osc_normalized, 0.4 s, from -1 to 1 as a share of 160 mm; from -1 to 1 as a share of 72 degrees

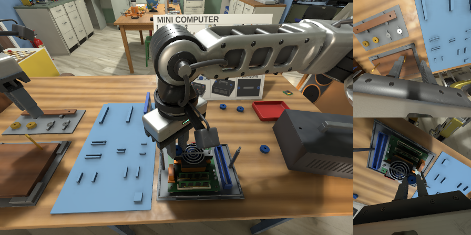R 311 -28 83, 0 -1 -100, -58 81 0, 21. L 409 299 147, 0 0 -100, -57 -82 0, 44. Base. Head -6 45. Camera 120 -8 370, 71 -7 -70, -10 -100 0

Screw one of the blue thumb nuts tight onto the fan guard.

[0.000, 0.000, 0.000, -0.001, -0.004, -0.646, 0.99, 0.000, 0.000, 0.000, 0.000, 0.000, 0.000, 0.20, 0.000, 0.000, 0.000, 0.000, 0.000]
